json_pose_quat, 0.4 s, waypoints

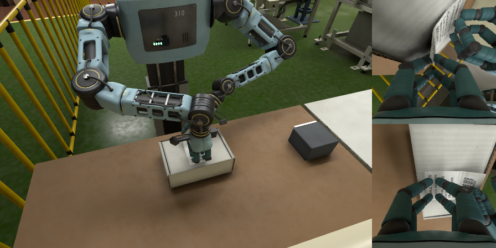R 457 2 105, -10 0 -99, -99 -2 10, 4, tips 18 -10 131, 19 10 131, -19 10 131, -19 -10 131. L 362 -6 116, 46 -76 -46, 66 -5 75, 0, tips 19 4 130, 19 -5 131, -19 -5 130, -19 4 130. Base. Camera 882 -136 696, -69 16 -70, 26 97 -3
{"right": {"position": [0.457, 0.002, 0.105], "rotation": [0.037, 0.712, -0.701, -0.036], "gripper": 0.004, "thumb": [0.018, -0.010, 0.131], "index": [0.019, 0.010, 0.131], "middle": [-0.019, 0.010, 0.131], "ring": [-0.019, -0.010, 0.131]}, "left": {"position": [0.362, -0.006, 0.116], "rotation": [0.518, 0.726, 0.452, -0.006], "gripper": 0.000, "thumb": [0.019, 0.004, 0.130], "index": [0.019, -0.005, 0.131], "middle": [-0.019, -0.005, 0.130], "ring": [-0.019, 0.004, 0.130]}, "base": [0.000, 0.000, 0.000]}

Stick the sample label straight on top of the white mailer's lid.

{"right": {"position": [0.458, 0.004, 0.095], "rotation": [0.035, 0.711, -0.701, -0.035], "gripper": 0.003, "index": [0.019, 0.010, 0.132], "ring": [-0.019, -0.010, 0.132]}, "left": {"position": [0.363, -0.006, 0.117], "rotation": [0.517, 0.726, 0.453, -0.005], "thumb": [0.018, -0.023, 0.111], "index": [0.019, 0.038, 0.089], "middle": [-0.019, 0.035, 0.093], "ring": [-0.019, -0.035, 0.092]}}
